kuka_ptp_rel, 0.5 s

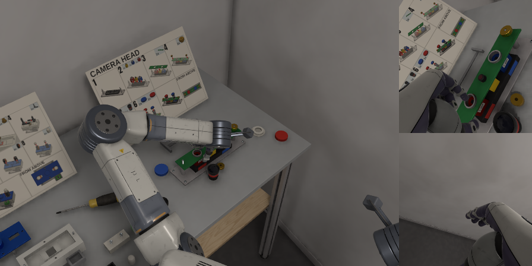R joints 117 13 -83 93 -100 96 -101, 519 42 274, 0 0 -100, 100 0 0, 96, tips 15 -12 123, 21 106 124, 4 106 125, -13 107 122, -28 104 102. L joints 35 127 -52 121 71 -77 99, 260 634 99, -14 4 -99, -4 -100 -4, 21, tips 15 -22 124, 15 -72 125, 6 -43 74, -10 -40 66, -21 -39 59. Torso joints 606. Base. Camera -17 -206 1097, 21 67 -72, 95 -30 0

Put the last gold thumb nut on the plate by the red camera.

L: PTP_REL {A1 -10.59, A2 -8.01, A3 11.99, A4 -8.69, A5 6.44, A6 -15.35, A7 15.08}
L: GRIP(21.0)
